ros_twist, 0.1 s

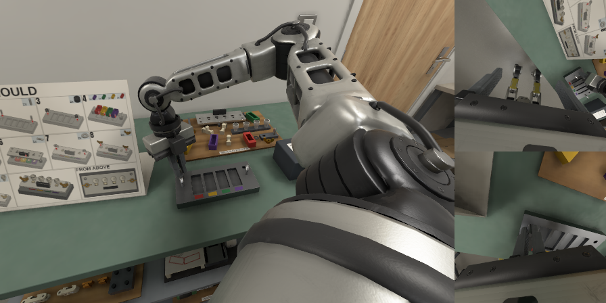R 397 -262 56, -11 2 -99, -16 -99 0, 9. L 435 41 305, 0 0 -100, 0 -100 0, 110. Base. Head -53 40. Camera 91 -68 403, 46 -62 -64, -80 -60 0

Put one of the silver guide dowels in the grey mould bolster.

right_twist: {linear: {x: -0.001, y: -0.005, z: -0.018}, angular: {x: 0.00, y: 0.00, z: 0.00}}
right_gripper: {position: 0.000}
left_twist: {linear: {x: 0.000, y: 0.000, z: 0.000}, angular: {x: 0.00, y: 0.00, z: 0.00}}
left_gripper: {position: 0.110}
cmd_vel: {linear: {x: 0.000, y: 0.000}, angular: {z: 0.00}}
head: {pan: 0.00, tilt: 0.00}
